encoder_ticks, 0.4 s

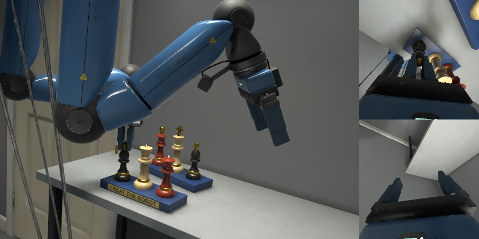R joints 26 -10 144 0 -107 4, 376 -358 328, 41 -20 -89, 49 87 3, 94. L joints -6 -13 116 0 -103 -124, 349 187 142, 0 0 -100, 76 -65 0, 18. Torso joints 831. Base. Camera -178 -814 467, 58 79 -19, 81 -57 10
2341,1932,3691,2047,832,2094,94,1979,1896,3365,2050,881,635,18,831,0,0,2048

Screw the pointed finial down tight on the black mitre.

2340,1931,3693,2047,831,2094,94,1978,1895,3365,2048,882,186,0,831,0,0,2048
